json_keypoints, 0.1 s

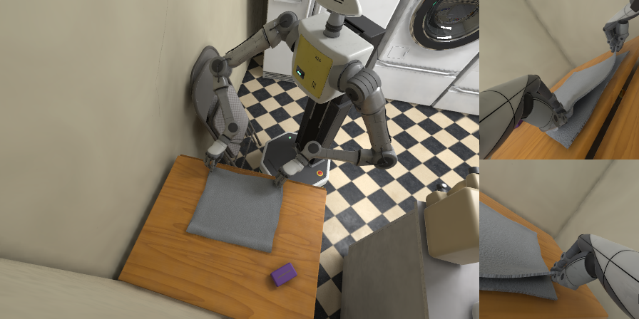R 692 46 799, 48 19 -86, 80 32 51, 0, tips 18 45 134, 26 57 136, 5 45 132, -11 51 132. L 442 283 799, 50 9 -86, -84 -15 -51, 0, tips 17 -42 135, 22 -56 136, 7 -51 136, -11 -52 132. Camera 846 659 1889, -24 -46 -86, -87 49 -2
{"right": {"points": [634.4, 23.0, 901.4, 683.8, 42.9, 793.4, 699.7, 49.3, 803.7], "thumb": [17.7, 45.5, 134.1], "index": [25.6, 56.9, 136.5], "middle": [5.2, 44.6, 132.0], "ring": [-11.0, 51.3, 131.6]}, "left": {"points": [381.0, 272.0, 902.2, 433.1, 281.5, 794.1, 450.0, 284.6, 804.3], "thumb": [17.1, -42.3, 134.7], "index": [21.5, -56.0, 136.1], "middle": [7.5, -50.6, 135.6], "ring": [-11.0, -51.6, 131.7]}}

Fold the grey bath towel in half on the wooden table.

{"right": {"points": [631.0, 18.6, 892.4, 678.5, 37.5, 783.3, 694.8, 44.0, 793.4], "thumb": [20.2, 70.3, 122.9], "index": [20.8, 37.8, 128.9], "middle": [5.3, 43.4, 131.3], "ring": [-11.0, 52.1, 131.6]}, "left": {"points": [377.7, 267.4, 894.3, 427.9, 276.1, 785.2, 444.9, 279.2, 795.2], "thumb": [20.6, -69.8, 122.6], "index": [21.3, -37.8, 128.8], "middle": [5.8, -43.5, 131.3], "ring": [-11.0, -52.0, 131.6]}}
